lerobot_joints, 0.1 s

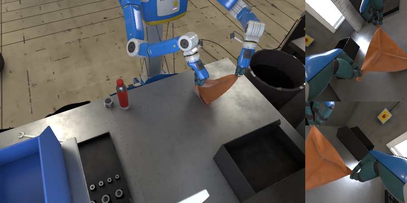R joints 50 23 -19 88 27 -91 24, 684 -113 225, -1 -1 -100, 99 15 -1, 0, tips 14 37 125, 17 51 126, 7 46 63. L joints 59 36 -35 76 62 -72 -1, 704 106 220, 0 0 -100, -79 62 0, 0, tips 15 -40 125, 17 -52 126, 7 -45 63. Torso joints 722. Base. Camera 1188 -585 999, -53 24 -82, 41 91 -1
{"right_j1.pos": 50.3, "right_j2.pos": 23.1, "right_j3.pos": -19.3, "right_j4.pos": 88.5, "right_j5.pos": 26.9, "right_j6.pos": -91.1, "right_j7.pos": 24.2, "right_grip.pos": 0, "right_thumb_x.pos": 14.2, "right_thumb_y.pos": 37.2, "right_thumb_z.pos": 125.3, "right_index_x.pos": 16.6, "right_index_y.pos": 51.1, "right_index_z.pos": 125.5, "right_middle_x.pos": 6.6, "right_middle_y.pos": 45.5, "right_middle_z.pos": 62.8, "left_j1.pos": 59.4, "left_j2.pos": 36.3, "left_j3.pos": -35.0, "left_j4.pos": 76.1, "left_j5.pos": 62.1, "left_j6.pos": -71.6, "left_j7.pos": -1.2, "left_grip.pos": 0, "left_thumb_x.pos": 14.7, "left_thumb_y.pos": -39.6, "left_thumb_z.pos": 125.3, "left_index_x.pos": 16.9, "left_index_y.pos": -51.8, "left_index_z.pos": 125.8, "left_middle_x.pos": 6.5, "left_middle_y.pos": -45.1, "left_middle_z.pos": 62.9, "t1.pos": 721.6, "forward.pos": 0.0, "left.pos": 0.0, "turn_left.pos": 0.0}

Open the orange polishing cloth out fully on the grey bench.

{"right_j1.pos": 56.8, "right_j2.pos": 22.5, "right_j3.pos": -18.2, "right_j4.pos": 78.5, "right_j5.pos": 28.5, "right_j6.pos": -88.4, "right_j7.pos": 20.6, "right_grip.pos": 0, "right_thumb_x.pos": 17.8, "right_thumb_y.pos": 64.1, "right_thumb_z.pos": 114.7, "right_index_x.pos": 21.6, "right_index_y.pos": 26.9, "right_index_z.pos": 114.3, "right_middle_x.pos": 6.6, "right_middle_y.pos": 44.8, "right_middle_z.pos": 63.3, "left_j1.pos": 64.6, "left_j2.pos": 34.7, "left_j3.pos": -35.2, "left_j4.pos": 69.8, "left_j5.pos": 58.5, "left_j6.pos": -72.8, "left_j7.pos": 4.5, "left_grip.pos": 0, "left_thumb_x.pos": 17.0, "left_thumb_y.pos": -64.4, "left_thumb_z.pos": 115.3, "left_index_x.pos": 20.5, "left_index_y.pos": -30.2, "left_index_z.pos": 115.9, "left_middle_x.pos": 6.5, "left_middle_y.pos": -45.2, "left_middle_z.pos": 62.8, "t1.pos": 721.7, "forward.pos": 0.1, "left.pos": -0.1, "turn_left.pos": 0.0}
